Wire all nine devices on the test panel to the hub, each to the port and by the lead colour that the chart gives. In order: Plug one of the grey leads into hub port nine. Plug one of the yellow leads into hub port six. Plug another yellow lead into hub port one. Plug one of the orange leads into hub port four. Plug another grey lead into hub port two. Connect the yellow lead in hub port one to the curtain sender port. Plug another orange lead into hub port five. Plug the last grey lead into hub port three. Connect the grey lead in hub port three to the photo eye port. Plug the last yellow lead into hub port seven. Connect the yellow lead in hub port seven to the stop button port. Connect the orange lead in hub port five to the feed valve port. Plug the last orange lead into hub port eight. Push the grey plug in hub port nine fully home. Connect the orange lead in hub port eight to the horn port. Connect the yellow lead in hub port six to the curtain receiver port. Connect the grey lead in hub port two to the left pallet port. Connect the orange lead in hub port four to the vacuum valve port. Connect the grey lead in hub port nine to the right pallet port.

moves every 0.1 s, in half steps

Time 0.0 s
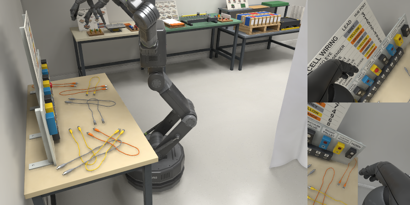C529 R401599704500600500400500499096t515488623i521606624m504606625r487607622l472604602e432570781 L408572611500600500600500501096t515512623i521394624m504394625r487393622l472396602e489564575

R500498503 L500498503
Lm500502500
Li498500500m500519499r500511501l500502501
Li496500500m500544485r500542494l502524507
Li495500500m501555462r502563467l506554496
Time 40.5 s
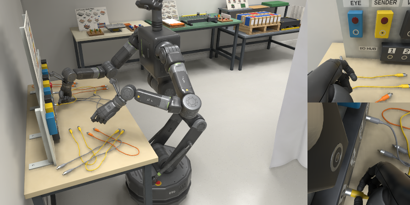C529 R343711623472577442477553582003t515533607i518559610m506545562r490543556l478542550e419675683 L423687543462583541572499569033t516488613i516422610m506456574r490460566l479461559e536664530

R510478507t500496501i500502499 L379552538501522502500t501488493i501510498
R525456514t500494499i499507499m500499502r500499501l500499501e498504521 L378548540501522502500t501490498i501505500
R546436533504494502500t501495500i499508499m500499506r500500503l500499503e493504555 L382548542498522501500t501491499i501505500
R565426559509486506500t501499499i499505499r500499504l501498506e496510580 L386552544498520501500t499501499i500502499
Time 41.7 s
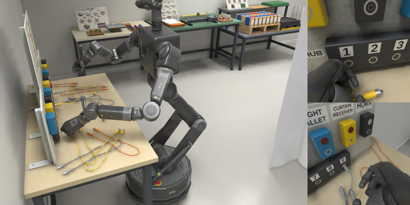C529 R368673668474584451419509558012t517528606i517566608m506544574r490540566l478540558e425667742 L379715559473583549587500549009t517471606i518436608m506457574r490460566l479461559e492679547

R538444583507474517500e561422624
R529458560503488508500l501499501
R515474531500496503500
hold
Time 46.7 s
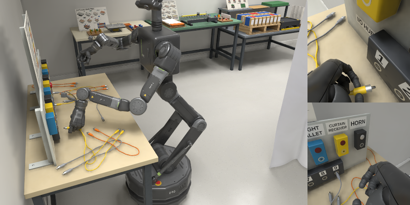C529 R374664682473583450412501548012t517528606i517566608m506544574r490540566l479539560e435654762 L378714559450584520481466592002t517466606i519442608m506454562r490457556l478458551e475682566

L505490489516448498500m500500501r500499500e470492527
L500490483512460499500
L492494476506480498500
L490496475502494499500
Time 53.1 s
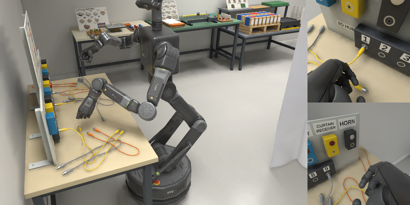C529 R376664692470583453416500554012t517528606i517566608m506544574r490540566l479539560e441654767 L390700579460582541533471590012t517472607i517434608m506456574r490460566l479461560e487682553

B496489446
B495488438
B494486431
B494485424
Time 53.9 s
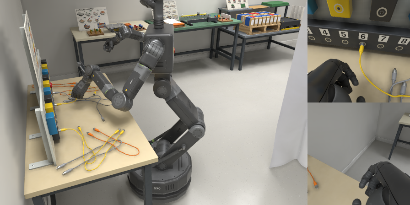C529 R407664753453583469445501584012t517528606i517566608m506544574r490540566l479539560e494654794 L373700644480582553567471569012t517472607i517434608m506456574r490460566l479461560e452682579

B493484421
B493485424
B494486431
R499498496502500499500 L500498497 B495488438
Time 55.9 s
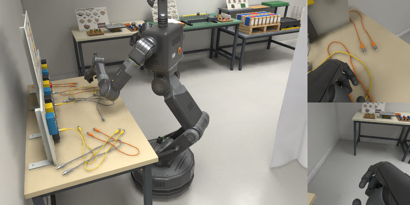C529 R448664789446583487476500597012t517528606i517566608m506544574r490540566l479539560e548654798 L385702704518583552598479501012t517472607i517434608m506456574r490460566l479461560e430680609

L510504517504562509500
L510504517504562509500
L509504519505562511500
L507506517507560510500
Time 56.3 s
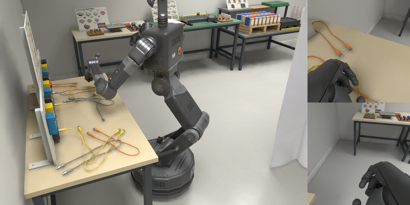C529 R448664789446583487476500597012t517528606i517566608m506544574r490540566l479539560e548654798 L387703708533584543590486458012t517472607i517434608m506456574r490460566l479461560e426676605

L509510516508560507500
L509512516509560506500
L508512514509560506500
L507516512509560506500
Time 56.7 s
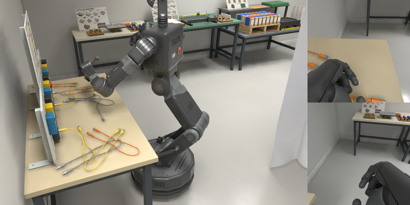C529 R448664789446583487476500597012t517528606i517566608m506544574r490540566l479539560e548654798 L390706711546583530564493423012t517472607i517434608m506456574r490460566l479461560e422673608

L508518511511562505500
L510524510511560505500
L511530509510546503500
L513534508506526501500
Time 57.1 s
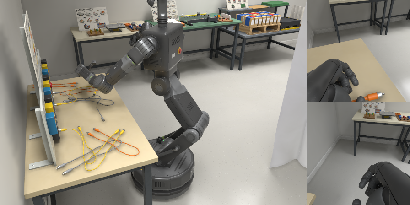C529 R448664789446583487476500597012t517528606i517566608m506544574r490540566l479539560e548654798 L392712713553583518532500405012t517472607i517434608m506456574r490460566l479461560e420672618

L510524503503512500500
hold
hold
hold
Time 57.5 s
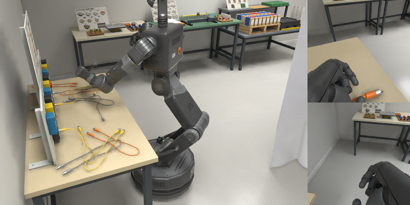C529 R448664789446583487476500597012t517528606i517566608m506544574r490540566l479539560e548654798 L393714713554583517529500404012t517472607i517434608m506456574r490460566l479461560e420673621

L512508503498500501500
L523518508498502501500
L528524512
L524526510500502500500
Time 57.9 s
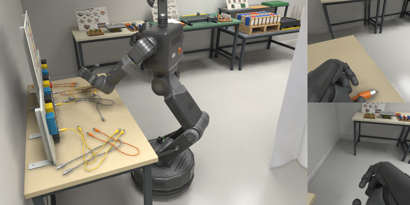C529 R448664789446583487476500597012t517528606i517566608m506544574r490540566l479539560e548654798 L397718715553583515528500404012t517472607i517434608m506456574r490460566l479461560e422675621

L516526505
L508526501
L504520499
L502514499
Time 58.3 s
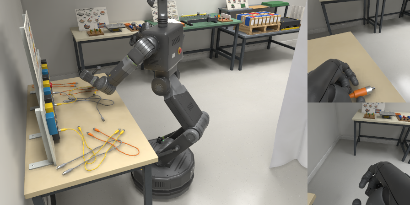C529 R448664789446583487476500597012t517528606i517566608m506544574r490540566l479539560e548654798 L399723716554583515527500404012t517472607i517434608m506456574r490460566l479461560e423677622

hold
hold
Lt500497500i500503500
Lt500495500i501505500
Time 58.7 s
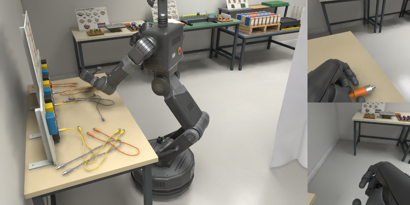C529 R448664789446583487476500597012t517528606i517566608m506544574r490540566l479539560e548654798 L399723716553583515528500404010t518471607i517435608m506456574r490460566l479461560e423677623

Li501505500
Li501505500
Li500505500
Lt500503500i500503500
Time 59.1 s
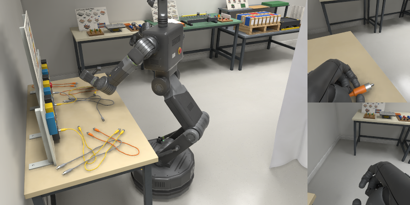C529 R448664789446583487476500597012t517528606i517566608m506544574r490540566l479539560e548654798 L399723716553583515528500404004t518468607i518441608m506456574r490460566l479461560e423677623

Lt500495497i501506497m500500499r500499499l500499499
Lt501487494i502512493m500500497r500500497l500500498
Lt502482491i503516490l501500497
Lm500500497r500500497l501500497
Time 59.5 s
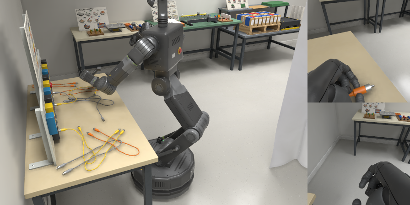C529 R448664789446583487476500597012t517528606i517566608m506544574r490540566l479539560e548654798 L399723716553583515528500404002t518467606i518443607m507456571r490460564l479461558e423677623

Lt502484491m500500497r500500497
Lt502484491m500500497r500500497l500500498
Lt502484491i503516490m500500497r500500497l500500498
L500496497m500500497r500500497l500500498
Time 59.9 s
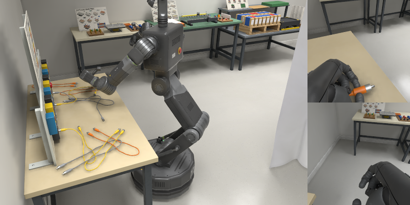C529 R448664789446583487476500597012t517528606i517566608m506544574r490540566l479539560e548654798 L399723716553583515528500404001t518466606i518443608m507456567r490460560l479461554e423677623

L500478497t502485492i503515491m500500497l500499498
L498456494500498500500t502486493i503514492m500500497r500499497l500499498
L489432478497488500500t501491496i502510495m500500497l500499498
L481422457494476499500t501493497i502508496m500499498e484472435
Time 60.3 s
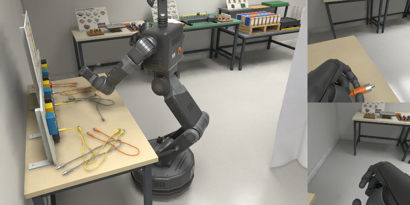C529 R448664789446583486476500597012t517528606i517566608m506544574r490540566l479539560e548654798 L397714713553583517533498406001t518466606i518442608m507456563r491459557l479460552e422675619

L472438434493462498500t501492496i502509495r499499499l500499499
L467460420490450497500t501490495i502511494
L471480422489446495500t502488494i502513493r499498499
L472486431491444494500t502486493i502514492l500499500
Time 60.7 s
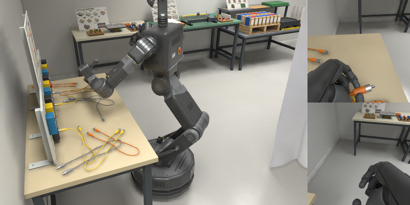C529 R448664789446583487476500597012t517528606i517566608m506544574r490540566l479539560e548654798 L391706698546584529563491423002t518466606i518443608m507455563r490458556l478459551e423670600

L476490440490444493500t502485492i503515491
L479492441489442491500t502483490i503516489
L479492441491442491500
L481494440493444490500
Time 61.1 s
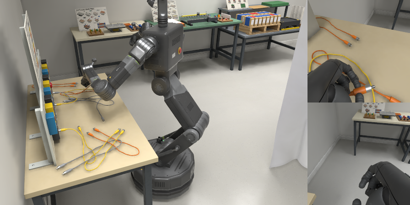C529 R448664789446583487476500597012t517528606i517566608m506544574r490540566l479539560e548654798 L387705688538584539586484451002t517466606i520443608m507455563r490457556l478458551e427668588

L481494440495444489500t502485492i502515491
L482494441495444489500t502487493i501513492
L482496441493442488500t502488494i501512493r500499499
L482496441495442486500
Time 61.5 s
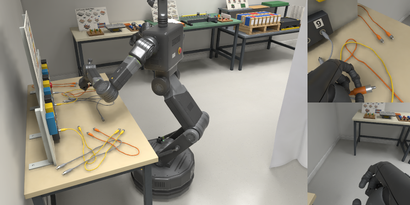C529 R448664789446583487476500597012t517528606i517566608m506544574r490540566l479539560e548654798 L382704674525583550596474495002t517466606i522443608m507455563r490457556l478458551e432666580

L484498440498444487500t503486492i500514491
L485498439499444488500
L488500439499444488500i499514491
L488500439501442487500t503487493i501513492
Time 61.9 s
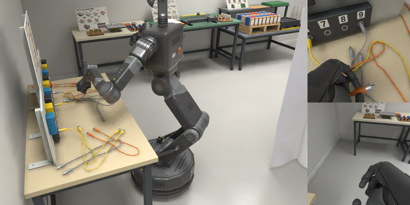C529 R448664789446583487476500597012t517528606i517566608m506544574r490540566l479539560e548654798 L379703662510582557588466533002t518466606i519443608m507455563r490457556l478458551e436665575

L486502441501442487500t502486492i502514491e511494482
L488500442503444488500t502487493i501513492
L488500442505444489500t502488494i499512493
L490502443505444489500t502492497i500508496l500500499
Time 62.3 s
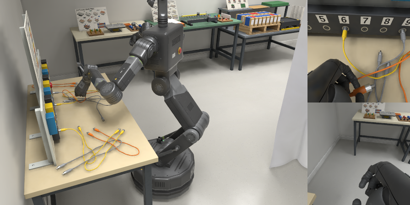C529 R448664789446583487476500597012t517528606i517566608m506544574r490540566l479539560e548654798 L375704649493580560565458564002t518466606i518443608m507455563r490457556l478458551e439664572

L490504443507444490500t502492496
L492504441507444490500
L492504441509444491500l501500500
L490504443510444493500i502509495
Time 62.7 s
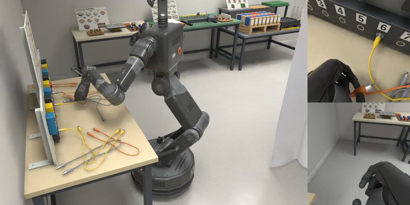C529 R448664789446583487476500597012t517528606i517566608m506544574r490540566l479539560e548654798 L373705637474577558532450581002t519466606i518443608m507455563r490457555l478458550e442665570

L490506443510442493500i502508495
L490506443510442493500t500492496e514506495
L490508443509444496500e514504492
L488508437510444497500i501509495e519512496
